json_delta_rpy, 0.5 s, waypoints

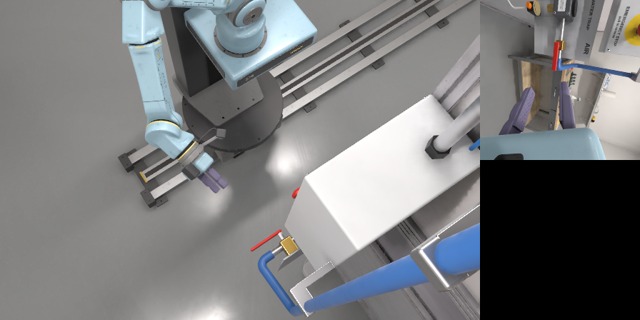R 486 -337 1066, 90 26 -34, 25 33 91, 41. Camera 798 -488 2297, -26 17 -95, 55 84 0

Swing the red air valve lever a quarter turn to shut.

{"arm": {"position": {"x": 132.9, "y": 3.0, "z": -54.8}, "rotation": {"roll": 19.4, "pitch": -13.8, "yaw": -19.8}, "grip": 0.53}}
